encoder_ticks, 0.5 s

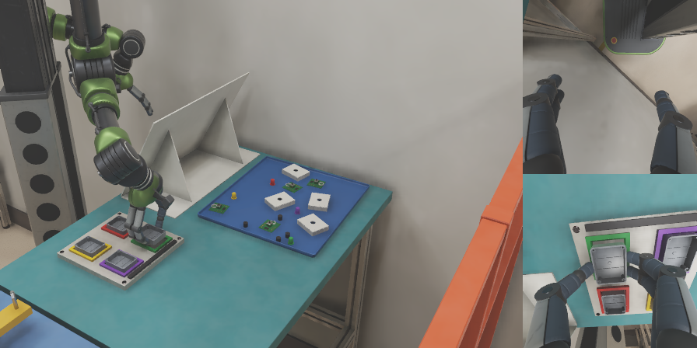R joints 79 -22 104 32 -106 56, 171 -393 904, 0 0 -100, -66 -75 0, 42, tips 0 -30 145, 12 29 147, -12 29 146. L joints -4 -49 124 0 -108 -1, 99 220 945, 12 -1 -99, -99 9 -12, 126, tips 0 75 145, 12 -74 147, -12 -74 147. Torso joints 832. Base. Camera 248 -1503 1695, 15 85 -50, 99 -17 1
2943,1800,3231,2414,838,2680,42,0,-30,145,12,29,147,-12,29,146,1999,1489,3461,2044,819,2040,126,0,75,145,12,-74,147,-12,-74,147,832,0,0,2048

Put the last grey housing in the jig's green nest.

2934,1800,3225,2413,852,2683,27,0,-22,143,12,22,145,-12,22,145,1999,1489,3461,2044,819,2040,126,0,75,145,12,-74,147,-12,-74,147,832,0,0,2048
